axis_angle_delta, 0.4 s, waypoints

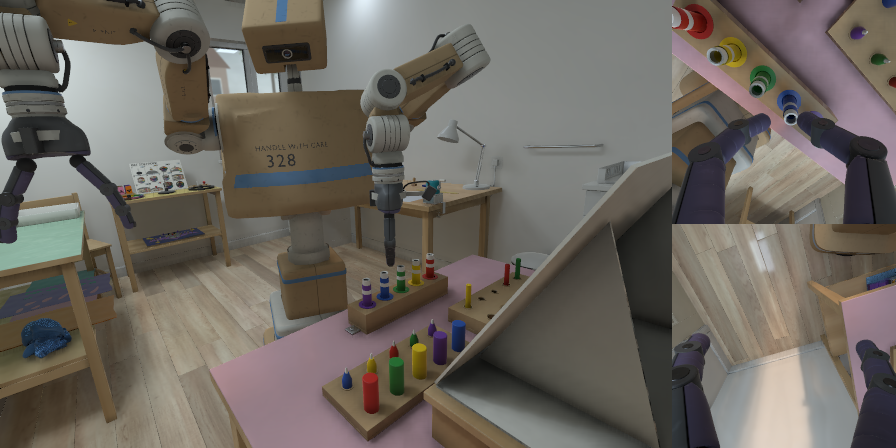R 397 -404 268, 0 0 -100, 0 100 0, 126, tips 0 -74 146, 0 74 147. L 361 104 131, 0 0 -100, 91 -42 0, 23, tips 0 20 146, 0 -20 147. Base. Camera 940 -156 364, -94 25 -25, 27 96 -6

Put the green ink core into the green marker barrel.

right position: 0.0 0.2 0.1
left position: 0.8 16.0 -0.8; rotation: -0.12 0.99 -0.10 0.2; gripper: 2.3; index: 0.0 0.0 0.0
base: 0.0 0.0 0.0
